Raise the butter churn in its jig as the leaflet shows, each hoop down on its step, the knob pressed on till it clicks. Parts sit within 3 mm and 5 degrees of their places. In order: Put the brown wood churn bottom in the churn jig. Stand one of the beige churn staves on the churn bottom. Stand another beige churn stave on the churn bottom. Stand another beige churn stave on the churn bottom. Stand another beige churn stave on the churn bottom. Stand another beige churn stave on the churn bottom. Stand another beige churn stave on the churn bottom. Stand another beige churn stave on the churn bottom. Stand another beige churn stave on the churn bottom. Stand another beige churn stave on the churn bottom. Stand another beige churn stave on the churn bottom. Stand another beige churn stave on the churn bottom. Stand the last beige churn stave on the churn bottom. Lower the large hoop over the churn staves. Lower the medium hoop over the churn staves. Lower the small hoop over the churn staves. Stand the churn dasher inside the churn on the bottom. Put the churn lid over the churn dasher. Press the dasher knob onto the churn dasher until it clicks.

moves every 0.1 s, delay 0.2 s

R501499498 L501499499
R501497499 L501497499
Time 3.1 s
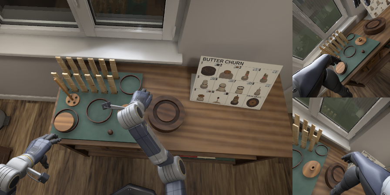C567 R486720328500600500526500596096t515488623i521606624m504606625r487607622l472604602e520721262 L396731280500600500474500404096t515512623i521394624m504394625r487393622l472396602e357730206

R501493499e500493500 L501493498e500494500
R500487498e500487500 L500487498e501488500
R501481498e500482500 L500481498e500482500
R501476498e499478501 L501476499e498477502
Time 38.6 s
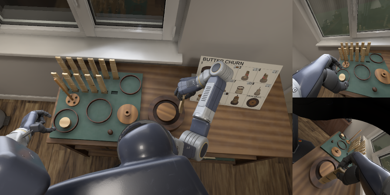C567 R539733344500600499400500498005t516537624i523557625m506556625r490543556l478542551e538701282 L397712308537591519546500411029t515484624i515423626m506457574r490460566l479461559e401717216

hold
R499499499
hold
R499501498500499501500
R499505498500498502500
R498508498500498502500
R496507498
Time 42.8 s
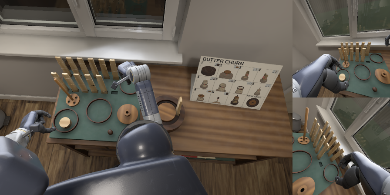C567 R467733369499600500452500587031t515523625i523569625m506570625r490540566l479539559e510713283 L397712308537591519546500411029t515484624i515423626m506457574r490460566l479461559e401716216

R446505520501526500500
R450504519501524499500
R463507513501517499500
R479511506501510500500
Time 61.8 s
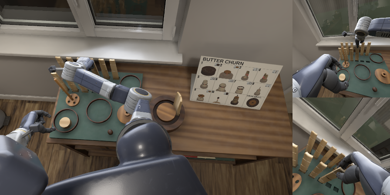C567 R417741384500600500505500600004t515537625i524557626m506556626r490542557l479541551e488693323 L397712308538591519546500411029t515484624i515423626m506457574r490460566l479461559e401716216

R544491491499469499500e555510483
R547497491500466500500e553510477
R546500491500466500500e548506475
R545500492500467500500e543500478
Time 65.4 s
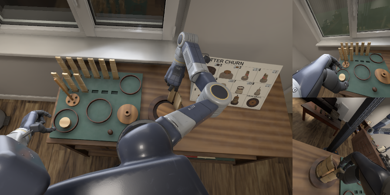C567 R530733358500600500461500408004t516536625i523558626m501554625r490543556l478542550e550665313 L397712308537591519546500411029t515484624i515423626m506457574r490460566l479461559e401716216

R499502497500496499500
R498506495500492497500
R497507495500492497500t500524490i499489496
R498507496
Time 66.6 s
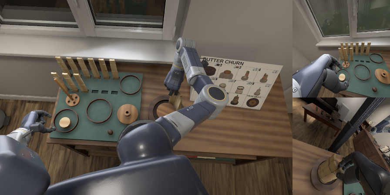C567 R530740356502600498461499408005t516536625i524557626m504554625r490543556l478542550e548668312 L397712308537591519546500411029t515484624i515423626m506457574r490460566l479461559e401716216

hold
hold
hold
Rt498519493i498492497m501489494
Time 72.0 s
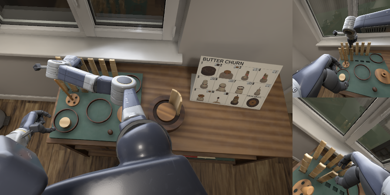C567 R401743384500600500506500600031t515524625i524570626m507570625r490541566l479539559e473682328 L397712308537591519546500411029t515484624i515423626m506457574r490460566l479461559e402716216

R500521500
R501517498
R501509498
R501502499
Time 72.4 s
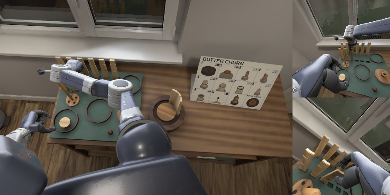C567 R401752385500600500506500600031t515524625i524570626m507570625r490541566l479539559e471684326 L397712308537591519546500411029t515484624i515423626m506457574r490460566l479461559e402716216

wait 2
Rt500506500i500494500m500495500
hold
Ri500494500m500495500
Rt500505500i500494500m500495500
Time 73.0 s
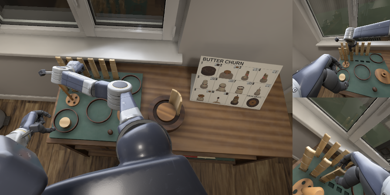C567 R401753385500600500506500600029t515525625i524569626m507569625r490541566l479539559e470684325 L397712308537591519546500411029t515484624i515423626m506457574r490460566l479461559e402716216

Rt500504500i500494500m500495500
Rt500505500i500494500m500495500
Rt500505500i500494500m500495500
Rt500505500i500494500m500495500
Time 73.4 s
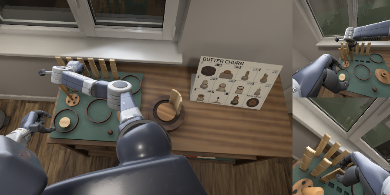C567 R401753385500600500506500600013t515532625i524560626m507561625r490541566l479539559e470684325 L397712308537591519546500411029t515484624i515423626m506457574r490460566l479461559e402716216

Rt500501500i500497500m500495500
Ri500499499m500495500
Rt500510497i499494498m499497498
Rt502519493i498491496m499495496r500500497l500500497
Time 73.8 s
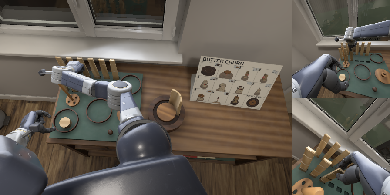C567 R401753385500600500506500600007t515534625i524556626m507557626r490541566l479539559e470684325 L397712308537591519546500411029t515484624i515423626m506457574r490460566l479461559e402716216

Rt503527489i497487495m499491494
Rt503525490
Rr500500497l501500498
Rt503523491l501501498
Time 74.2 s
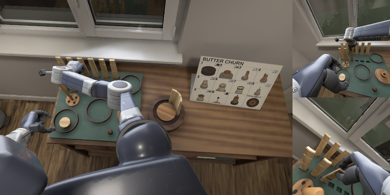C567 R401753385500600500506500600005t515536624i524555626m506557625r490541564l479540557e470684325 L397712308537591519546500411029t515484624i515423626m506457574r490460566l479461559e402716216

Rr500500497l501501498
Rr500500497l500500498
hold
Rr500501497l500500498
hold
R501496499
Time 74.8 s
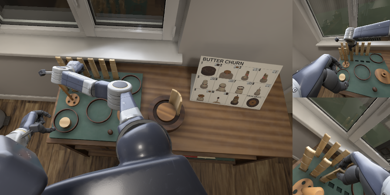C567 R401753385500600500506500600005t515536624i524555626m506557625r490540559l479540554e470684325 L397712308537591519546500411029t515484624i515423626m506457574r490460566l479461559e402716216

R501488500r499501498l500501499
R500479500
R500472498e504491508
R503465497500498500500e511491510
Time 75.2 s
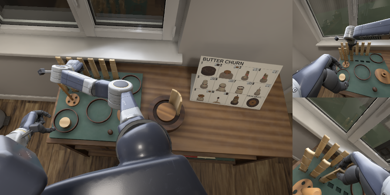C567 R401750385500600500506500600005t515536624i524555626m506557625r490542557l479541552e471684326 L397712308538591519546500411029t515484624i515423626m506457574r490460566l479461559e402716216

R509457496500494500500e520493512
R518460495500486500500e534498510
R531476494499476500500e552506505
R540490492499469500500e562511497
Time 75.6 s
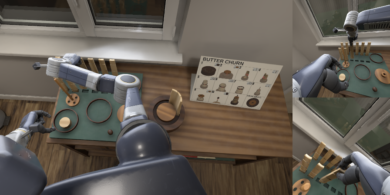C567 R403734384500600501499499600005t514536624i524555626m506557625r490542556l478541552e477681330 L397712308538591519546500411029t515484624i515423626m506457574r490460566l479461559e402716216

R542497491500467500500e562510491
R541499491500466500500e557506488
R540500492500466500500e552501486
R539500492500466500500e546496486
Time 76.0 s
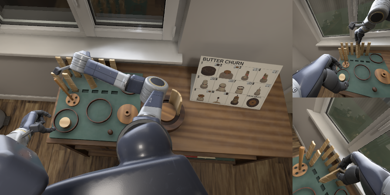C567 R420729381500600500456500590005t514536624i524555626m506557625r490542556l478541552e502684329 L397712308538591519546500411029t515484624i515423626m506457574r490460566l479461559e402716216

R539500491499466500500t504524491m499489495r500501500l500501499
R540500491499466500500
R541500492499467500500
R541500493499467500500
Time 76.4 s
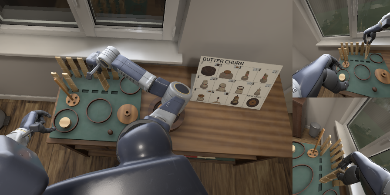C567 R437730378500600501417500557004t515536624i524555626m506557625r490542556l478542551e523684323 L397712308538591519546500411029t515484624i515423626m506457574r490460566l479461559e402716216

R540499494499466500500
R539500493499466501500
R539500493499466501500
R540500492500466500500e503488507
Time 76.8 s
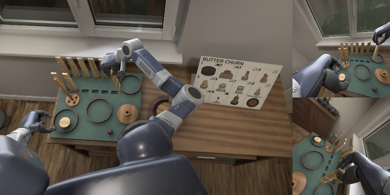C567 R455730375500600501400500510004t515536625i524555626m506557625r490543556l478542551e532681319 L397712308537591519546500411029t515484624i515423626m506457574r490460566l479461559e402716216

R540499492500466499500e502485510
R540500492499467499500e499485512
R539500492499466500500e496485512
R539499492499466499500e495485512
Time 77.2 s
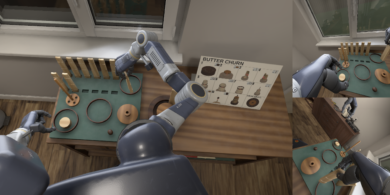C567 R472730372500600501408500460004t515536625i524555626m506557625r490543556l478542551e535677320 L397712308537591519546500411029t515484624i515423626m506457574r490460566l479461559e401716216

R539499492499466499500e495485512
R539500492499466499500e497486509
R539499492500467499500e499487508
R540499492500467499500e501486506
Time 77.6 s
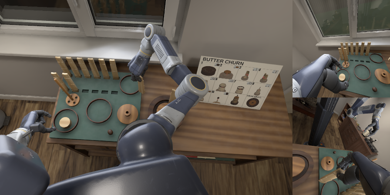C567 R490730369499600500439500420004t515536625i524555626m506557625r490543556l478542551e534671324 L397712308537591519546500411029t515484624i515423626m506457574r490460566l479461559e401716216

R540500492499466499500e503480506
R539501491500468499500e508477504
R539501489500471499500e513478498
R535502486500478499500e515485493
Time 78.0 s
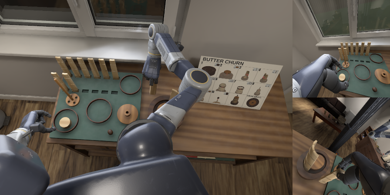C567 R507731366499600500486500401004t515536625i524555626m506557625r490543556l478542551e536665326 L397712308537591519546500411029t515484624i515423626m506457574r490460566l479461559e402716216

R528504484500489499500e515494489
R518504487t505523490m499489494
R507502493
hold
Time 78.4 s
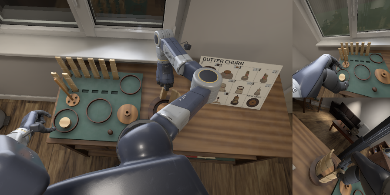C567 R521733360500600500512500401004t515536625i524555626m506557625r490543556l478542551e543658323 L397712308537591519546500411029t515484624i515423626m506457574r490460566l479461559e401716216

hold
hold
hold
hold
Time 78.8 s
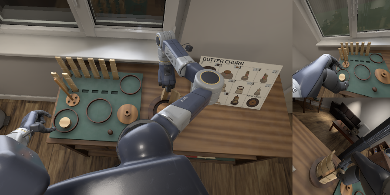C567 R522733360500600500511500401004t515536624i524555626m506556625r490543556l478542551e544659321 L397712308537591519546500411029t515484624i515423626m506457574r490460566l479461559e402716216

hold
hold
R499498498
R498498498
hold
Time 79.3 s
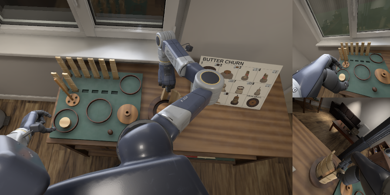C567 R522733360500600500511500401004t515536624i524555626m506556625r490543556l478542551e544659321 L397712308537591519546500411029t515484624i515423626m506457574r490460566l479461559e402716216

hold
hold
R500503496500502500500
R501507494500504499500
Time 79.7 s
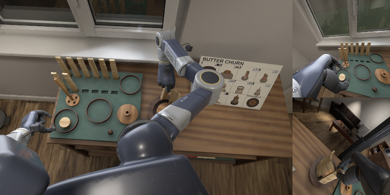C567 R521733359500600500511500401004t515536624i524555626m506556625r490543556l478542551e544659321 L397712308537591519546500411029t515484624i515423626m506457574r490460566l479461559e402716216

R501508494499504499500
R501507495499504499500
R501507495499503499500
R502507496499503500500
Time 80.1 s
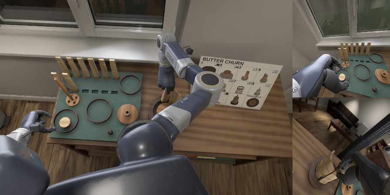C567 R522736358501600499506499400004t515536624i524555626m506556625r490543556l478542551e544660320 L397712308537591519546500411029t515484624i515423626m506457574r490460566l479461559e402716216

R502506498500504500500
R502505500500506500500
R502507500500506500500
R502509501500506500500
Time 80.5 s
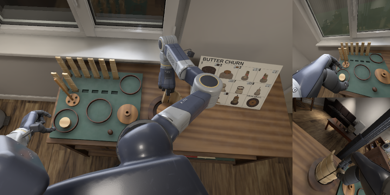C567 R523738357502600498500498400004t515536624i524555626m506556624r490543556l478542551e544662320 L397712308537591519546500411029t515484624i515423626m506457574r490460566l479461559e402716216

R502507501t503523491i497487495
R500504500
R499501498
hold
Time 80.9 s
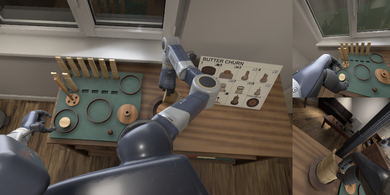C567 R524742358501600497493497400004t515536624i524555626m506556624r490543556l478542551e543665320 L397712308537591519546500411029t515484624i515423626m506457574r490460566l479461559e401716216

hold
hold
Rt502518494i498490496m500492497
R500499499t501506498i499497499m500497499
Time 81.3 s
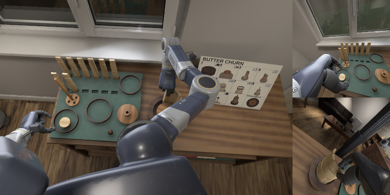C567 R524742358501600498494498400004t515536624i524555626m506556624r490543556l478542551e543665320 L397712308537591519546500411029t515484624i515423626m506457574r490460566l479461559e402716216

Rt500499500i500501500m500501500
R500497499t500498500i500502500m499502500
R499486499t500497500i500503500m500503500
R499473499t500496500i500504500m500504500e507485499
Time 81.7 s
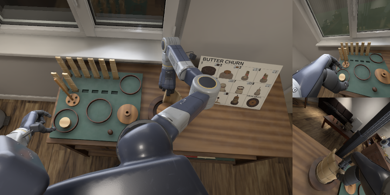C567 R524742358501600497494498400007t515534624i524556626m506557625r490543556l478542551e543665320 L397712308537591519546500411029t515484624i515423626m506457574r490460566l479461559e401716216

R500459498t500489500i499514500m500512500r500499502l500498503e510472501
R500450498t500491500i500512500m500510500r500498506l500499503e510460502
R499455498t500494500r500499505l500499504e506461503
R499466498r500499503l500499502e503470501
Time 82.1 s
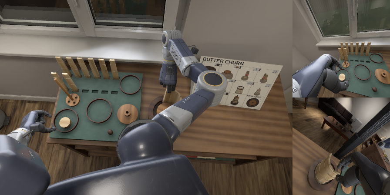C567 R524728358501600498494498400023t515527625i524565626m506565625r490542557l478541552e546658320 L397712308537591519546500411029t515484624i515423626m506457574r490460566l479461559e401716216

R499481498m500501500r500500502l501497504e500483502
Rr500500502l501498503
Rr500500502l501499503
Rr500500502
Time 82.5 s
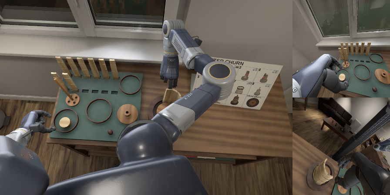C567 R524716358502600498494498400031t515523624i524570626m506570625r490541562l478539556e548645320 L397712308537591519546500411029t515484624i515423626m506457574r490460566l479461559e401716216

Rr500500502l500500502
Rr500500502 B500499495
B500498485
Rr500499501 B499496474
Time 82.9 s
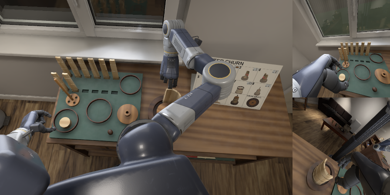C567 R524717358501600497494498400032t515523624i524570626m506570625r490541565l478538559e548645320 L397712308537591519546500411029t515484624i515423626m506457574r490460566l479461559e402716216

B498494464
B498493454
B498492445
B498491438
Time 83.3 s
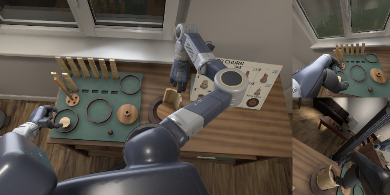C567 R537716352501600497485498401032t515523624i524570626m506570625r490540566l478538559e556645314 L406712313539591516538500407029t515484624i515423626m506457574r490460566l479461559e403716220

B497490433
B497489428
B497488424
R500499498 B497488421
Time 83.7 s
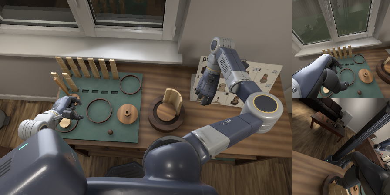C567 R564717335501600497466497406032t515523624i524570626m506570625r490540566l478538559e574645295 L428712322541591508519500402029t515484624i515423626m506457574r490460566l479461559e406716231

B496488421
B496488422
B497489425
B497490429
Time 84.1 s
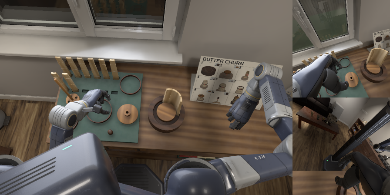C567 R592717307500600497445497417032t515523624i524570626m506570625r490540566l478538559e592645266 L458712327542591498495500400029t515484624i515423626m506457574r490460566l479461559e414716243

B497490434
B498491441
B498492449
B498494458
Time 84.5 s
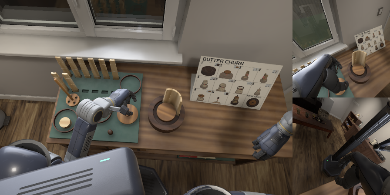C567 R611716277499600497428498430032t515523624i524570626m506570625r490540566l478538559e603645236 L483712325541591489474500403029t515484624i515423626m506457574r490460566l479461559e423716253

B499495468
B500497478
B500498489
hold
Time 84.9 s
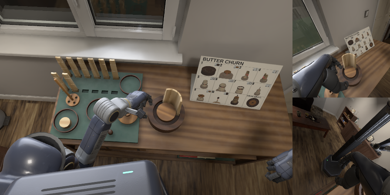C567 R618717259499600498421498439032t515523624i524570626m506570625r490540566l478538559e605645217 L497712322539591484463500407029t515484624i515423626m506457574r490460566l479461559e430716258

hold
hold
hold
hold
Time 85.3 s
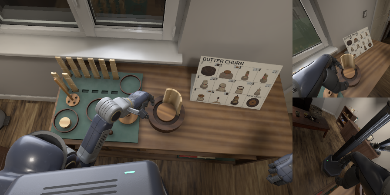C567 R619716258499600497420498440032t515523624i524570626m506570625r490540566l478538559e606645215 L498712322539591484462500407029t515484624i515423626m506457574r490460566l479461559e431716258

Lt500501500i500498500m500500501
Lt500508501i501490501m499499513
R498499500 L498500500t500518501i504482501m498488534
Lt500524499i507476499m499458547
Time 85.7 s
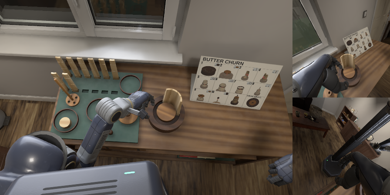C567 R619717258499600497420498440032t515523624i524570626m506570625r490540566l478538559e606645215 L499712321539591484462500407030t515484624i515422626m506457575r490460566l479461559e431716258

Lt500521498m500445537
Li505489497m502450517
Li502495499m502472503
Lm501488499
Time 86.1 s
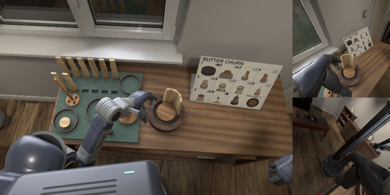C567 R619717258499600497420498440032t515523624i524570626m506570625r490540566l478538559e606645215 L498712322539591484462500407089t515509624i522398625m505413625r490460566l479461559e431716258

hold
Lm500498500
hold
L500499501
L504497505500500499500
